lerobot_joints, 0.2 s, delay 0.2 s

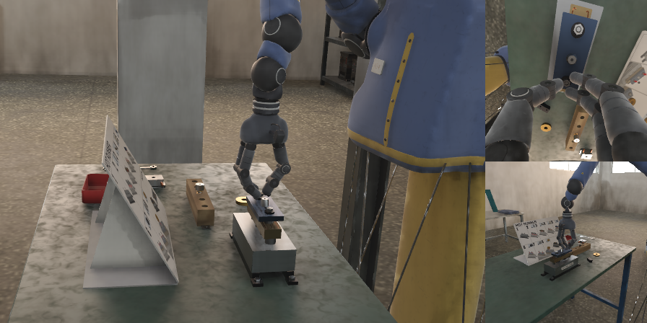R joints 132 -11 -135 109 -28 25 -150, 617 187 156, 0 0 -100, 100 -6 0, 6, tips 0 -17 176, 15 16 178, -15 9 176. Torso joints 725. Base. Camera 1184 1356 604, -39 -88 -29, -92 39 5
{"j1.pos": 132.4, "j2.pos": -11.2, "j3.pos": -135.2, "j4.pos": 108.7, "j5.pos": -28.3, "j6.pos": 25.0, "j7.pos": -150.1, "grip.pos": 4, "thumb_x.pos": 0.0, "thumb_y.pos": -16.5, "thumb_z.pos": 176.3, "index_x.pos": 15.2, "index_y.pos": 15.6, "index_z.pos": 178.3, "middle_x.pos": -15.2, "middle_y.pos": 9.0, "middle_z.pos": 175.8, "t1.pos": 725.4, "forward.pos": 0.0, "left.pos": 0.0, "turn_left.pos": 0.0}

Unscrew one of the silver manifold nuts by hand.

{"j1.pos": 130.9, "j2.pos": -10.1, "j3.pos": -133.4, "j4.pos": 108.4, "j5.pos": -31.4, "j6.pos": 24.5, "j7.pos": -137.6, "grip.pos": 11, "thumb_x.pos": 0.0, "thumb_y.pos": -20.4, "thumb_z.pos": 176.4, "index_x.pos": 15.2, "index_y.pos": 18.1, "index_z.pos": 178.3, "middle_x.pos": -15.2, "middle_y.pos": 17.9, "middle_z.pos": 178.3, "t1.pos": 725.4, "forward.pos": -0.1, "left.pos": 0.1, "turn_left.pos": 0.0}
